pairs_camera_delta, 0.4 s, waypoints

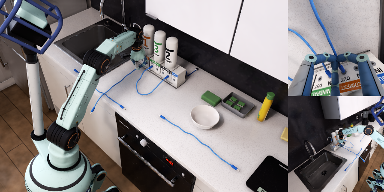R -29 -178 1754, 8 65 75, 15 -76 64, 0, tips 0 -7 133, 9 6 134, -7 0 132. Base. Camera 2080, 0 -71 -71

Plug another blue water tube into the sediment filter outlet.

position x=+4 y=-3 z=+4 rotation rx=+0.8 ry=+0.3 rz=-0.6 grip=-1 thumb thumb_x=+0 thumb_y=+10 thumb_z=-8 index index_x=-15 index_y=-10 index_z=-13 middle middle_x=+14 middle_y=-4 middle_z=-11 | base forward=+0 left=+0 turn_left=+0.0
